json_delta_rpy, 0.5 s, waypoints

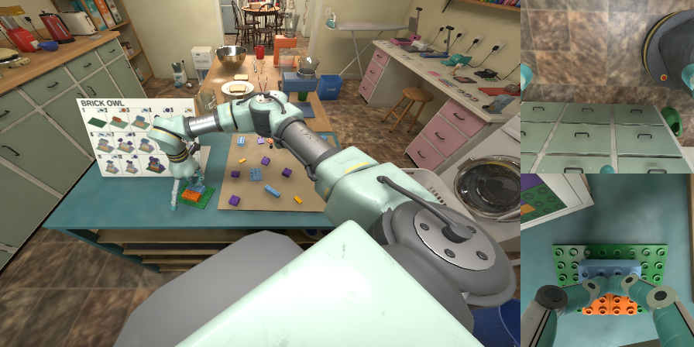R 548 -29 905, 1 0 -100, -98 -18 -1, 67, tips 0 -6 146, 7 5 147, -95 55 130. L 358 429 1095, 0 0 -100, 0 -100 0, 142, tips 0 82 147, 71 -41 147, -71 -41 147. Base. Head -32 50. Camera 89 -38 1433, 54 -34 -77, -53 -85 0

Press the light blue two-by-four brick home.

{"right": {"position": {"x": -2.8, "y": -0.6, "z": -14.7}, "rotation": {"roll": -0.1, "pitch": 0.7, "yaw": 0.1}, "grip": 0.51, "thumb": {"thumb_x": 0.0, "thumb_y": -10.0, "thumb_z": 3.9}, "index": {"index_x": -0.1, "index_y": -1.9, "index_z": -0.2}, "middle": {"middle_x": -0.1, "middle_y": 0.0, "middle_z": -0.1}}, "left": {"position": {"x": 0.6, "y": 0.1, "z": -0.2}, "rotation": {"roll": 0.0, "pitch": 0.1, "yaw": 0.0}}, "base": {"forward": 0.0, "left": 0.1, "turn_left": 0.0}, "head": {"pan": 0.1, "tilt": 0.0}}
